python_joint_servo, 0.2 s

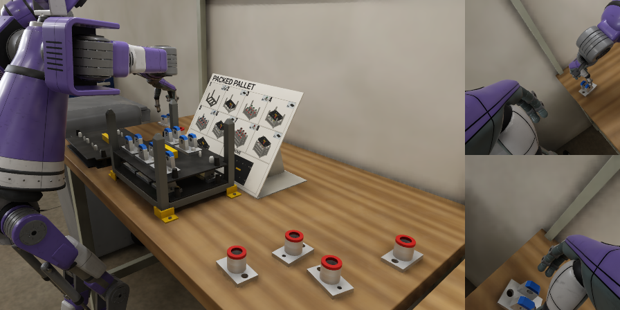R joints 104 -9 -96 58 50 -73 80, 595 143 78, 0 0 -100, 100 -9 0, 59, tips 15 10 124, 24 83 126, 7 83 126, -10 40 66. L joints 151 92 -99 116 97 -81 9, 400 370 308, 0 0 -100, -96 30 0, 53, tips 15 -13 125, 24 -81 125, 7 -81 125, -10 -40 66. Torso joints 467. Base. Camera -473 -1000 451, 75 55 -36, 59 -81 0
right.servo_j([1.822, -0.159, -1.669, 1.006, 0.866, -1.282, 1.403])
right.gripper.move(0.059)
right.move_thumb(0.015, 0.010, 0.124)
right.move_index(0.024, 0.083, 0.126)
right.move_middle(0.007, 0.083, 0.126)
right.move_ring(-0.010, 0.040, 0.066)
left.servo_j([2.638, 1.610, -1.722, 2.026, 1.698, -1.421, 0.159])
left.gripper.move(0.053)
left.move_thumb(0.015, -0.013, 0.125)
left.move_index(0.024, -0.081, 0.125)
left.move_middle(0.007, -0.081, 0.125)
left.move_ring(-0.010, -0.040, 0.066)
torso.move(0.467)
base.move(0.000, 0.000, 0.000)

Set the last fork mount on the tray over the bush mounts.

right.servo_j([1.753, -0.173, -1.647, 0.968, 0.779, -1.266, 1.407])
right.gripper.move(0.058)
right.move_ring(-0.010, 0.040, 0.065)
left.servo_j([2.641, 1.609, -1.720, 2.025, 1.700, -1.424, 0.159])
left.gripper.move(0.052)
left.move_thumb(0.015, -0.012, 0.125)
torso.move(0.466)
